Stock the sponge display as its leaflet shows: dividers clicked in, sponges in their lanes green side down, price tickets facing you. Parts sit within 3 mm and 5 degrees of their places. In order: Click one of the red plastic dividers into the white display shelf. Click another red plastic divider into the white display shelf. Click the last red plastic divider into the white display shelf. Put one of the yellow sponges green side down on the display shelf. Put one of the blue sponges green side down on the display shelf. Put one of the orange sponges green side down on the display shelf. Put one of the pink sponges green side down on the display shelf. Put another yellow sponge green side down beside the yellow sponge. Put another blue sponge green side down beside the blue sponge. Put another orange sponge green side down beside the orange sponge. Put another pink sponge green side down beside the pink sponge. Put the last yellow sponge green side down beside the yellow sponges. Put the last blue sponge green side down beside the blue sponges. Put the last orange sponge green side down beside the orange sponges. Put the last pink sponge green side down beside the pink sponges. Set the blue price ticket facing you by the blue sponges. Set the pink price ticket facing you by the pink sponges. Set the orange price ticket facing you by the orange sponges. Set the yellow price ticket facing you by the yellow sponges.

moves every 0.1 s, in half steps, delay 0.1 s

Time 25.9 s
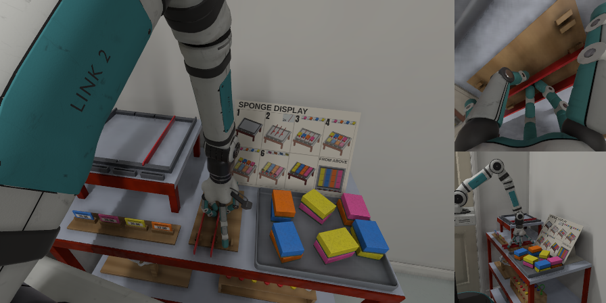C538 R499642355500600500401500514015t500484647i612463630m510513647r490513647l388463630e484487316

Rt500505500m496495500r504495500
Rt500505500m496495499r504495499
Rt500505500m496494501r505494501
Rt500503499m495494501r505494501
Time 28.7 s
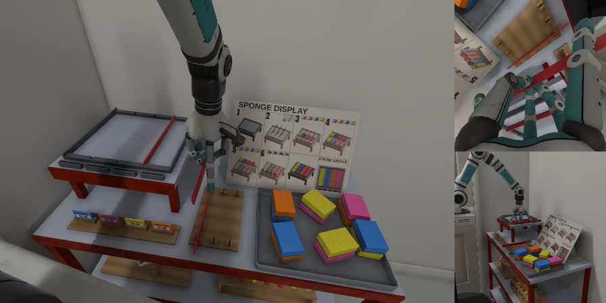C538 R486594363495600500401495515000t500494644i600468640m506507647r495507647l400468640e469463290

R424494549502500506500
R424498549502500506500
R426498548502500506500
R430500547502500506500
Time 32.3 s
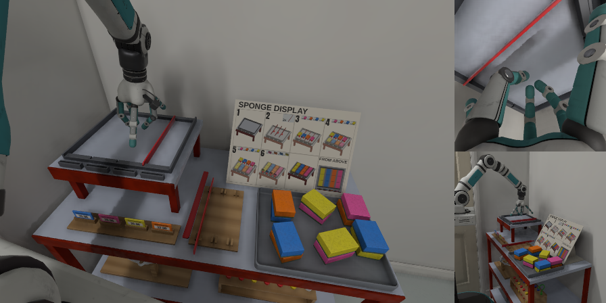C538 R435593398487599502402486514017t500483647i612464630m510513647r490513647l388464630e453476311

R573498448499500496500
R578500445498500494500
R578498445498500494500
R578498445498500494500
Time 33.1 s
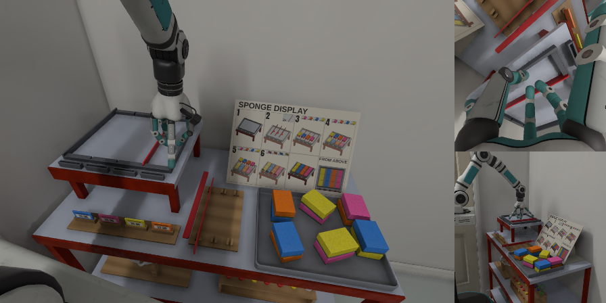C538 R469593375495600501401494515018t500483647i613463629m510514647r489514647l387463629e464465295

R577502446500500493500
R572512446498500494500
R559536451
R540560459499500496500
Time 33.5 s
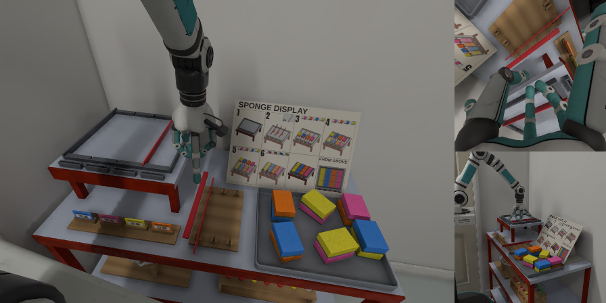C538 R483594365498600500401498515018t500483647i613463629m510514647r489514647l387463629e468463291

R519576468
R504580478
R499578484500500500500
R498572487
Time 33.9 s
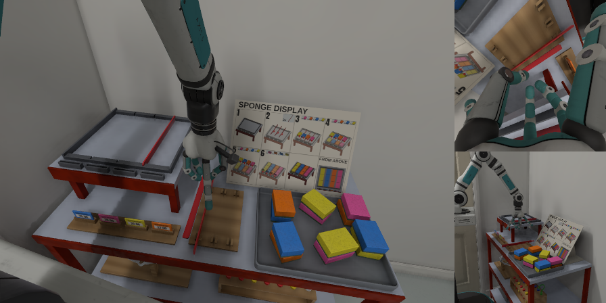C538 R488610359500600500401500514018t500483647i613463629m510514647r489514647l387463629e472467297

R499566491
R500560493
R501554494
R502550496
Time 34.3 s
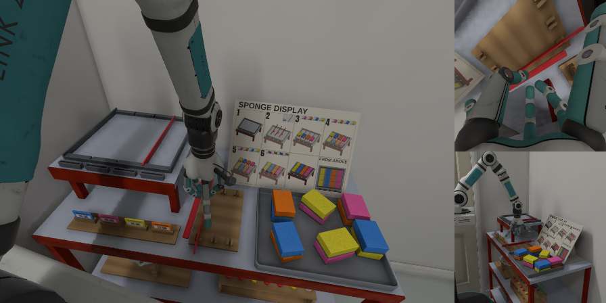C538 R488625357500600500401500514018t500483647i613463629m510514647r490514647l387463629e474474306

R502546496
R502540496
R502534499
R502530499
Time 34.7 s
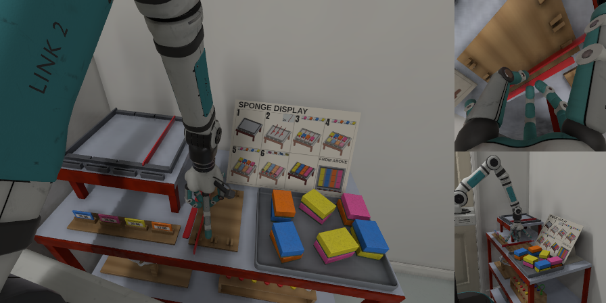C538 R488635356500600500401500514018t500483647i613463629m510514647r490514647l387463629e476481313

R501526497
R501520497
R502512499
R502508499
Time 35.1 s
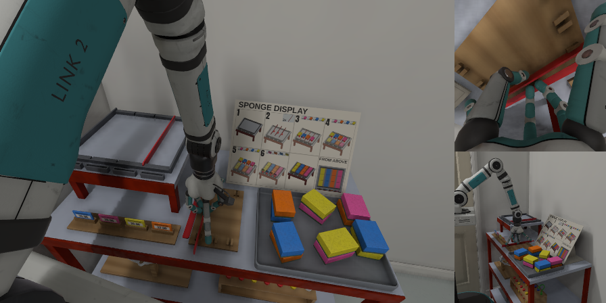C538 R488641356500600500401500514018t500483647i613463629m510514647r490514647l387463629e477486317

hold
hold
Rt500502500m499499500r502498500
Rt500506500m497496500r504496500
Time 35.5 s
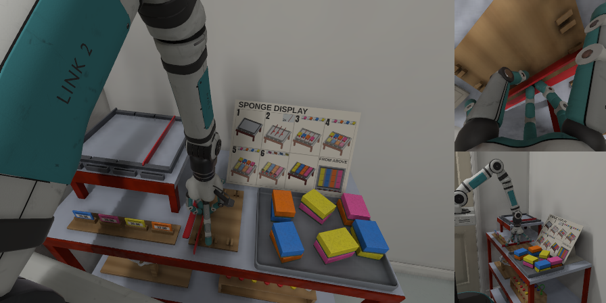C538 R488642357500600500401500514017t500483647i613463629m510514647r490514647l387463629e478486317

R501498497r504496500
Rt500506500m497496500r504495500
Rt500506500m497496500r504495500
Rt500506500m497496500r504494500
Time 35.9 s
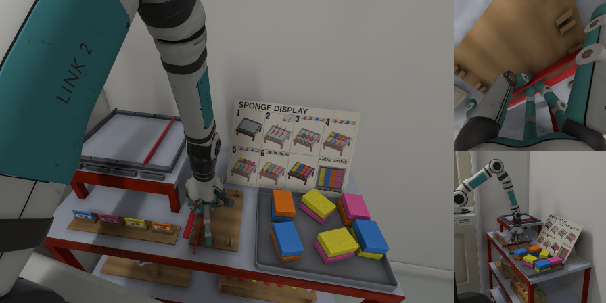C538 R488642356500600500401500514007t500489647i613463629m508510647r493510648l387463629e478486317

Rt500501499m496495500r505493501
Rm495494502r503497500
Rt500509495i499500501m495495495r505493494l501500501
Rt500516492i496501503m491491491r508490490l504501503
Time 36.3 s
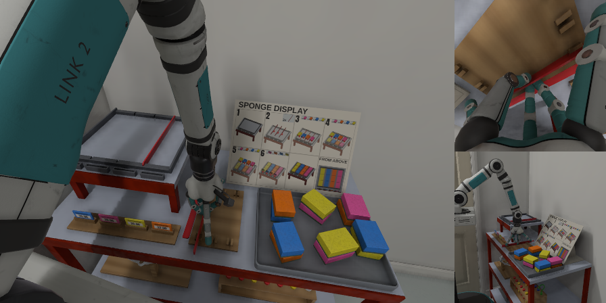C538 R488642356500600500401500514002t500490647i613463629m507506650r494506650l387464629e477486317

Rt500519489i493502506m489489487r511487487l507502506
Rt500517490m490488489
Ri494502505r510485488l506502505
Rt500515491i494502505l506502505
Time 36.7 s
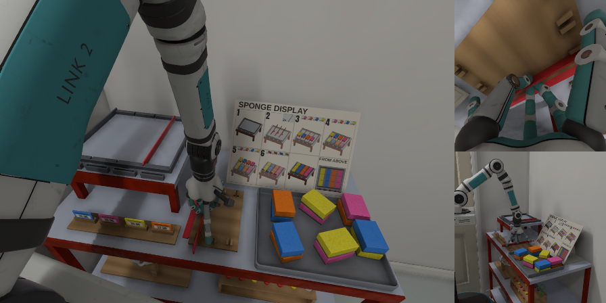C538 R488642356500600500401500514001t500493647i606466635m507508648r495508648l394466635e478486317

Ri494502505l506502505
Ri494502504l506502504
Ri497501502l503501502
hold
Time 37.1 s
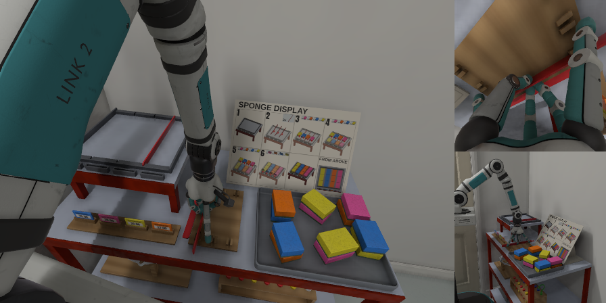C538 R488642356500600500401500514001t500493647i599468641m507508648r495507648l401468641e478486317

Ri497501502l503501502
hold
R501496497
R501494497
R502490499
R502488499
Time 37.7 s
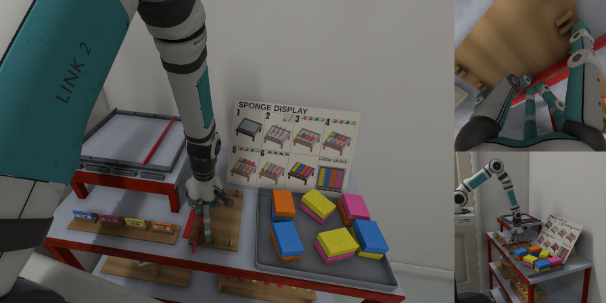C538 R488642356500600500401500514001t500493647i596469642m507508648r495507648l404469642e477485317

R501486497
R501484497
R500484500
R500488500
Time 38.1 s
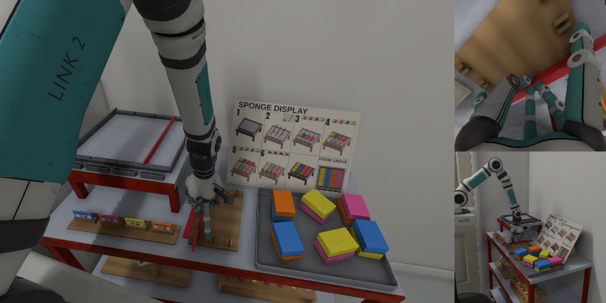C538 R488639356500600500401500514001t500493647i596469642m507508648r495507648l404469642e477483315

R501492497
R501492497
hold
Rt500515490m490488491r511485489
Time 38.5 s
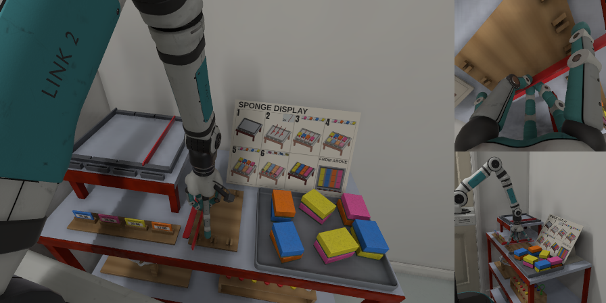C538 R488637357500600500401500514001t500493647i596469642m507508648r495507648l404469642e477482314

hold
hold
R502494496
R502486496
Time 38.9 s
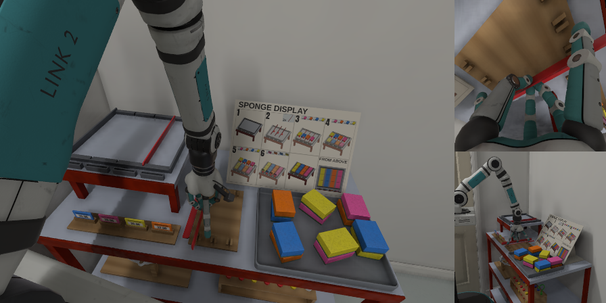C538 R488637357500600500401500514001t500494646i596469642m507508648r495508648l404469642e477482314

R503476498
R502470499
R502462499
R503452498
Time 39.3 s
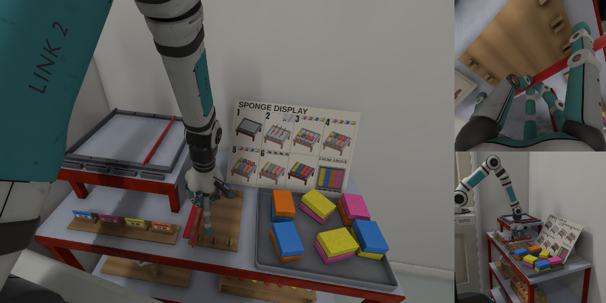C538 R488633356500600500401500514001t500494646i596469642m507508648r495508648l404469642e476479312

R504444499
R504436499
R504428502
R505420504501500502500
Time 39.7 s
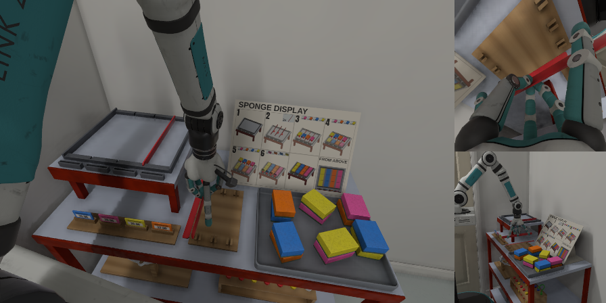C538 R489620357500600500401500514001t500494646i596469642m507508648r495508648l404469642e473470302

R505416504501500504500
R503416505
R493420512499500503500
R481426518501500504500
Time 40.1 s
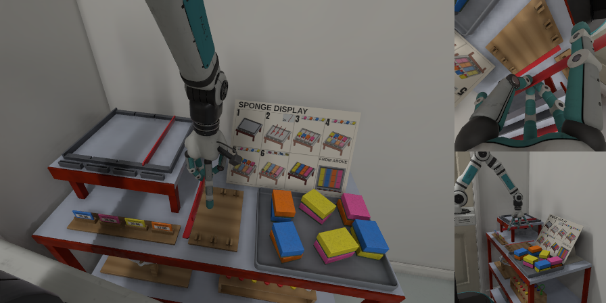C538 R489602358498600501401498515001t500494646i596469642m507508648r495508648l404469642e471464291

R460448527
R441470535
R429486538m489489490
R426492540
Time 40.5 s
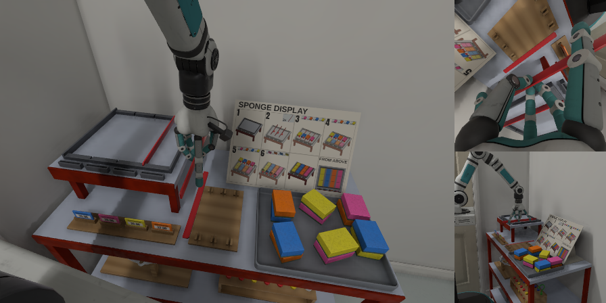C538 R481593364497600501401496515001t500494646i596469642m507508648r495508648l404469642e467462289

R428498539501500502500
R430500540
R430498540
R428498539
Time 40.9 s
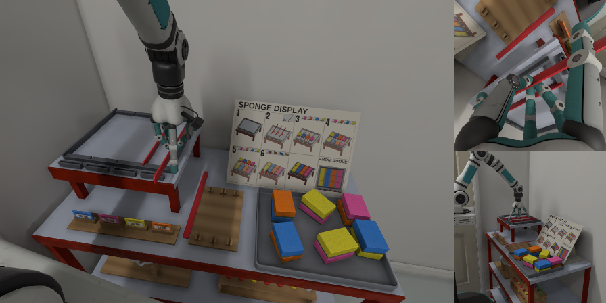C538 R463592374496600501401496515001t500494646i596469642m506508647r495508648l404469642e461465295

R428500539
R428500536
R428498536
R430498535
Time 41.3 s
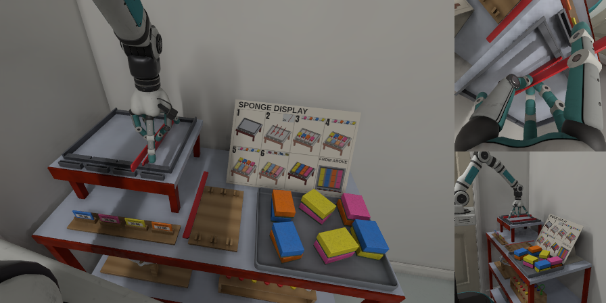C538 R449593382496600501401496515001t500494646i596469642m506508647r495508648l404469642e456468300

R433498536
R437496535502500503500
R440496533
R444498531
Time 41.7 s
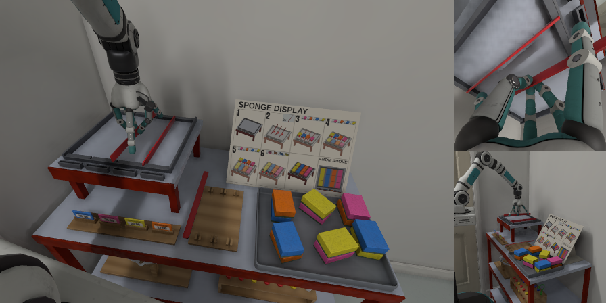C538 R433592391496600501401495515001t500494646i596469642m506508647r495508648l404469642e449474307

R447498529
R452496525
R455496523m490489492r511486489
R459496521
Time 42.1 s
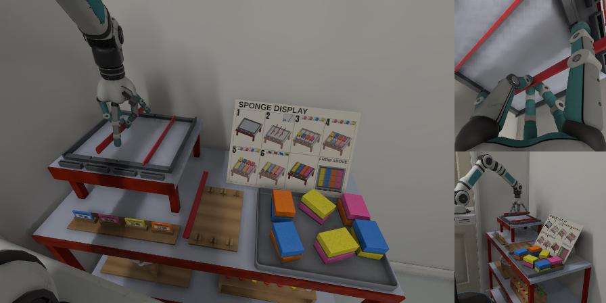C538 R421592398495600501401495515001t500494646i596469642m506508647r495508648l404469642e444478311

R462500519
R465504516m489489491r512485488
R473512513
R482518510
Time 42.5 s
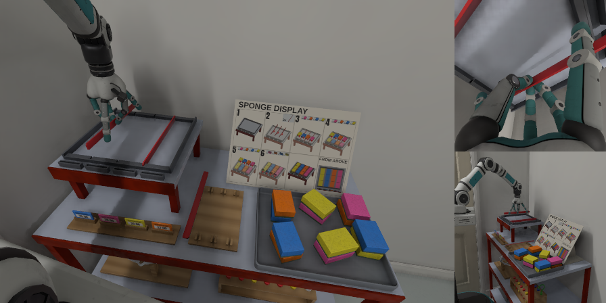C538 R414593402495600501401495515001t500494646i596469642m507508648r495508648l404469642e441482314

R491520504
R499520498
R501516497
R502514496
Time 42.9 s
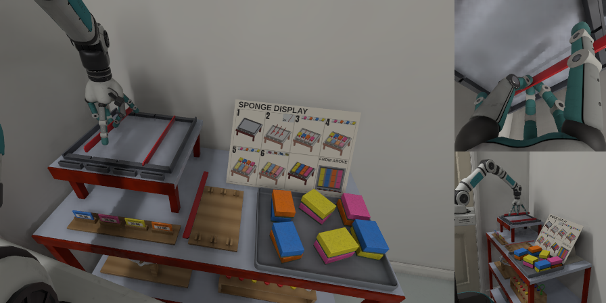C538 R411597403495600502401495515001t500494646i596469642m507508648r495508648l404469642e440485316

R502510496
R503506498
hold
hold
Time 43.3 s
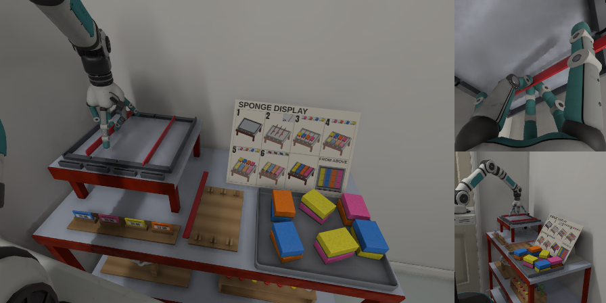C538 R411600403495600502401495515001t500494646i596469642m507508648r495508648l404469642e439486317

hold
R501498497
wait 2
R503498498501498502500
hold
R503500498501498502500
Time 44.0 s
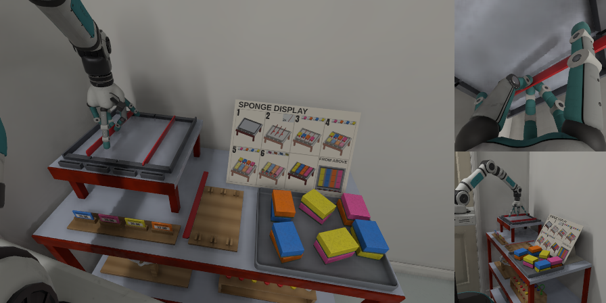C538 R411601403494600502401494514001t500494646i596469642m507508648r495508648l404469642e440486317

hold
R502500496501500502500
R502500496501500502500
R503500498501498502500
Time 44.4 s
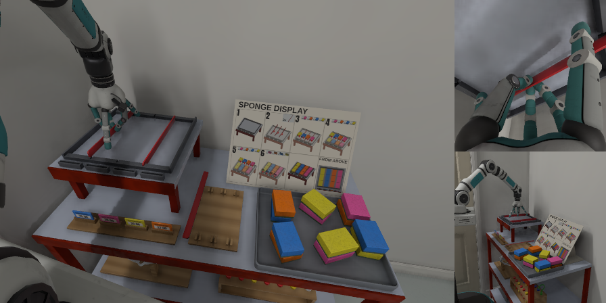C538 R411601403494600502401493513001t500494646i596469642m507508648r495508648l404469642e440486317

hold
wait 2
R501498497
R499498496
R499500496
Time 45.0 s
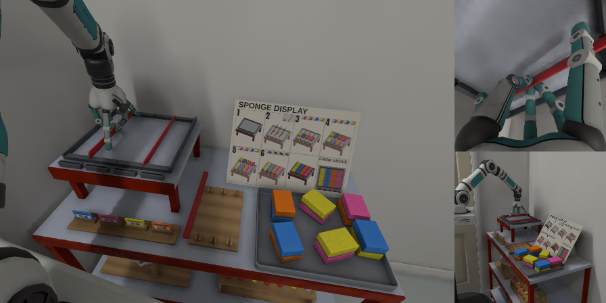C538 R411602403493600503401493512001t500494646i596469642m507508648r495508648l404469642e440486317

R501502497
R502504499
R502504499
R501506497
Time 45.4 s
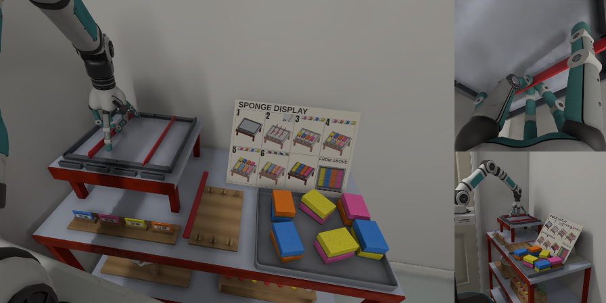C538 R411603403493600503401493512001t500494646i596469642m506508648r495508648l404469642e440486318

R501506497
R501506497
R501504497m490487490
R501504497
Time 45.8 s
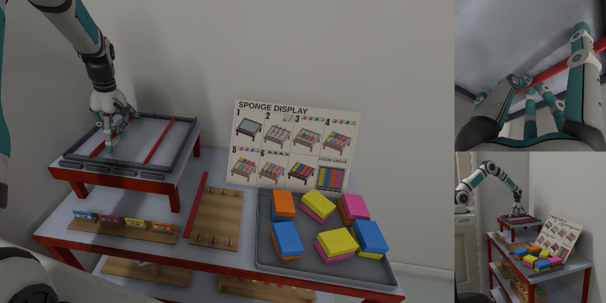C538 R411604403493600503401493512001t500494646i596469642m506508648r495508648l404469642e440487318

R501504497
hold
hold
hold
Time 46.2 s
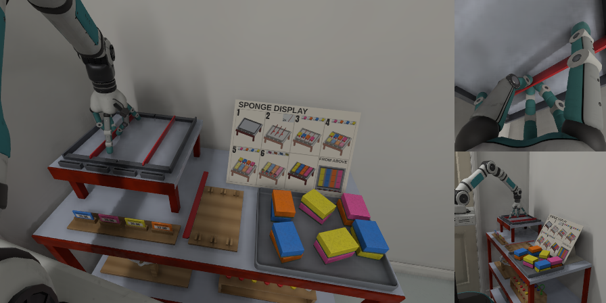C538 R411605403493600503401493512001t500493646i596469642m507508647r495508648l404469642e440487318

R501504497m488488490r511486489
R501506497
R501508497
hold
R502508496
hold
R501506497m487488489r510486489
R501504497
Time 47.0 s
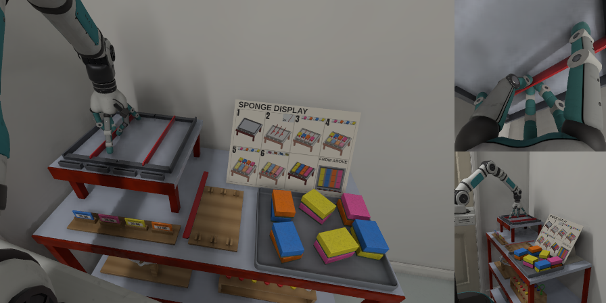C538 R411605403493600503401493512001t500493646i596469642m506508647r495507648l404469642e440487318

R501500497
R501498497
R501496497
R501494497
Rm486488489r510486490
R501494497
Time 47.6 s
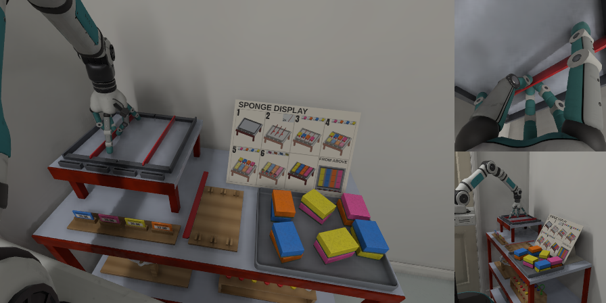C538 R411604403493600503401493512001t500493646i596469642m506508647r494508648l404469642e440487318

hold
Rt500514491m491487490r511485488
Rt500511494m493490493r509488492
Rt500504498m497497498r503496498
Rt500500499m500501500r499500500
Rt500500499r499501500
Rt500500499m500501499
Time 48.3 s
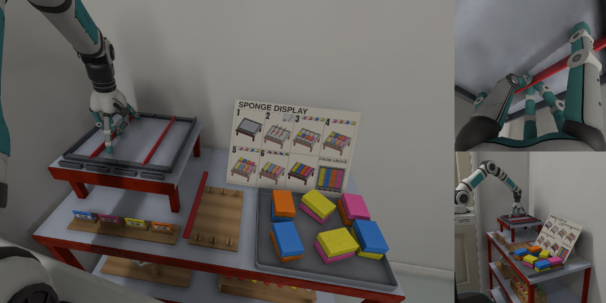C538 R411604403493600503401493512004t500491647i596469642m507509648r494508649l404469642e440487318

Rt500500499r500501499
Rt500498499m501502499r499502499
Rt500495499i506498496m502503500r498504499l494498496
Ri509497493m501502500r498503499l491497494
Rt500497500i512496491m500501500r499502499l488496491
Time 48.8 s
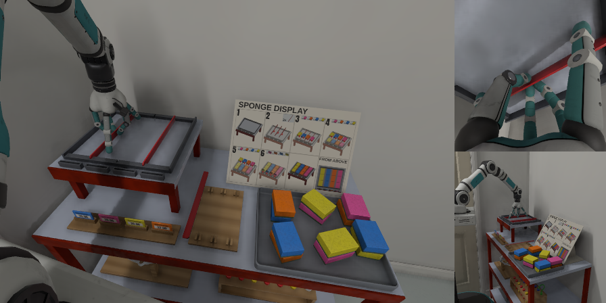C538 R411604403493600503401493512012t500487646i600467640m509511647r492511647l400467640e440487318

Rt500498501i511496491m500501500l490497491
R502490496t500498501i509497493m501501500r499501500l492497493
R501482497m501502500l494498495
R501472497500502500500t500497500m502503500r498503500
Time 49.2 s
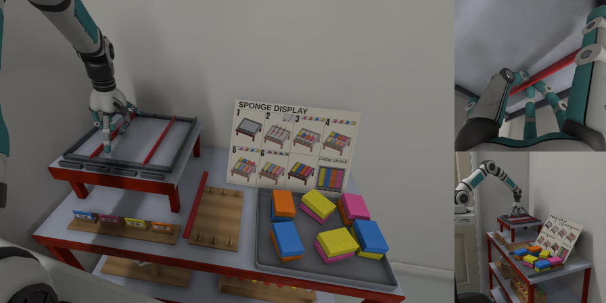C538 R411602403493600503401493512015t500484647i611464630m509512647r491512647l389464630e440486317

R503462498497502499500t500499500i501500498m501501500r499501500
R507452496496500498500t500496500m502503500r498503500
R516446492498500497500t500499500i503499497m501501500r499501500l499500499
R538456484t500496500m503504500r497504500
